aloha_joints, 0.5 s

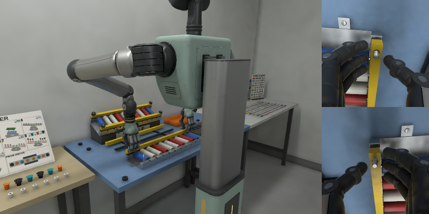R joints 86 70 -118 110 -59 -12 -54, 405 -397 76, 1 1 -100, -100 0 -1, 24, tips 0 -22 145, 23 20 147, 0 20 147, -23 20 147. L joints 84 22 -115 110 -65 -16 -4, 405 82 77, 1 0 -100, 100 0 1, 25, tips 0 22 145, 23 -20 147, 0 -20 147, -23 -20 147. Torso joints 892. Base. Camera -538 745 579, 70 -67 -23, -69 -73 0
[1.459, 0.386, -2.013, 1.918, -1.139, -0.272, -0.070, 0.20, 0.000, 0.022, 0.145, 0.023, -0.020, 0.147, 0.000, -0.020, 0.147, -0.023, -0.020, 0.147, 1.493, 1.229, -2.059, 1.917, -1.028, -0.210, -0.938, 0.19, 0.000, -0.022, 0.145, 0.023, 0.020, 0.147, 0.000, 0.020, 0.147, -0.023, 0.020, 0.147, 0.892, 0.000, 0.000, 0.000]

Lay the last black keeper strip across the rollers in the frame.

[1.587, 0.361, -1.917, 1.734, -1.237, -0.012, -0.186, 0.20, 0.000, 0.023, 0.145, 0.023, -0.020, 0.147, 0.000, -0.020, 0.147, -0.023, -0.020, 0.147, 1.647, 1.082, -1.994, 1.699, -1.235, 0.007, -0.983, 0.20, 0.000, -0.022, 0.145, 0.023, 0.021, 0.147, 0.000, 0.021, 0.146, -0.023, 0.020, 0.147, 0.891, 0.000, 0.000, 0.000]
